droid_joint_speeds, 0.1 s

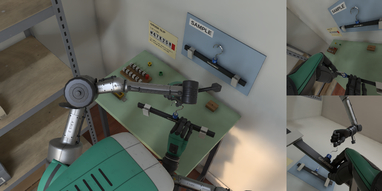R joints 80 34 -107 120 -68 -98 98, 504 -18 169, 100 3 3, -3 7 100, 21, tips 14 20 125, 19 57 127, 3 56 126, -13 55 122, -27 50 109. L joints 148 11 -109 86 101 -99 106, 507 15 274, -1 0 -100, -74 -67 1, 0, tips 13 -42 123, 17 -48 124, 6 -43 68, -9 -40 61, -21 -40 55. Torso joints 194. Base. Camera -115 -176 1144, 54 29 -79, 48 -88 0

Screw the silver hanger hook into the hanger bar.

[0.00, 0.00, 0.00, 0.00, 0.00, 0.00, 0.00, 0.75, 0.000, 0.000, 0.000, -0.009, 0.028, 0.006, -0.003, 0.018, 0.002, 0.000, 0.000, 0.000, 0.001, 0.011, 0.000, 0.00, 0.00, 0.00, 0.00, 0.00, 0.00, 0.00, 1.00, 0.012, 0.001, 0.006, -0.006, -0.013, 0.008, 0.000, 0.000, 0.000, -0.009, 0.000, -0.016, -0.005, 0.002, -0.015, 0.000, 0.000, 0.000, 0.00]
